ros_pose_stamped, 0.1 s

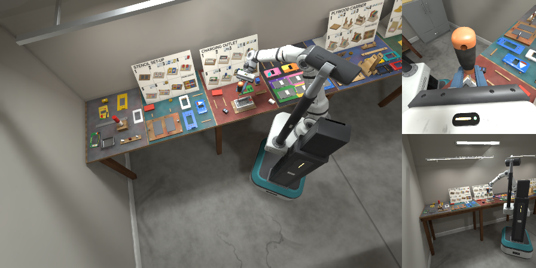R 90 494 166, -84 8 -54, 8 100 1, 25. Base. Camera -715 314 1226, 36 25 -90, 40 -91 -9
pose: {position: {x: 0.0904, y: 0.4937, z: 0.1662}, orientation: {x: -0.033, y: -0.876, z: -0.025, w: 0.481}}
gripper: {position: 0.0253}
base: {forward: 0.0000, left: 0.0000, turn_left: 0.000}

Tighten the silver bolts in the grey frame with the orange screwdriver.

pose: {position: {x: 0.0905, y: 0.4947, z: 0.1643}, orientation: {x: -0.034, y: -0.875, z: -0.025, w: 0.481}}
gripper: {position: 0.0000}
